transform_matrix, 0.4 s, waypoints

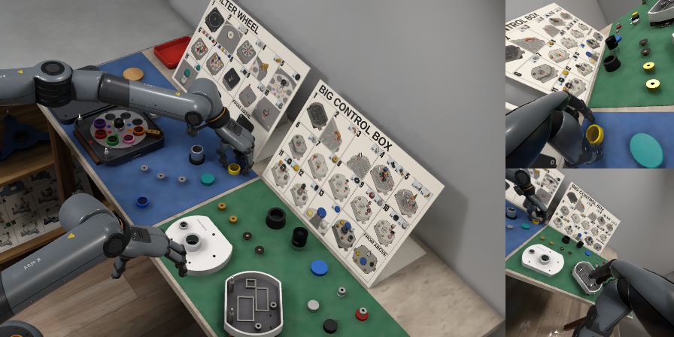R 465 -317 1073, 0 0 -100, 100 0 0, 96, tips 17 -13 122, 29 106 123, 6 107 125, -18 107 121. L 794 67 880, 0 0 -100, -81 58 0, 24, tips 16 -19 123, 26 -74 125, 6 -44 75, -13 -40 67. Base. Camera 291 -1117 2180, 30 64 -71, 93 -35 8
right matrix: 0.000 1.000 0.000 0.465 1.000 0.000 0.000 -0.317 0.000 0.000 -1.000 1.073; gripper: 0.096; thumb: 0.017 -0.013 0.122; index: 0.029 0.106 0.123; middle: 0.006 0.107 0.125; ring: -0.018 0.107 0.121
left matrix: -0.582 -0.813 -0.001 0.794 -0.813 0.582 0.002 0.067 0.000 0.002 -1.000 0.880; gripper: 0.024; thumb: 0.016 -0.019 0.123; index: 0.026 -0.074 0.125; middle: 0.006 -0.044 0.075; ring: -0.013 -0.040 0.067
base: 0.000 0.000 0.000

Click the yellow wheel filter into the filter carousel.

left matrix: -0.582 -0.813 -0.002 0.793 -0.813 0.582 0.001 0.069 0.000 0.002 -1.000 0.882; gripper: 0.015; thumb: 0.017 -0.024 0.123; index: 0.025 -0.068 0.125; ring: -0.013 -0.040 0.066
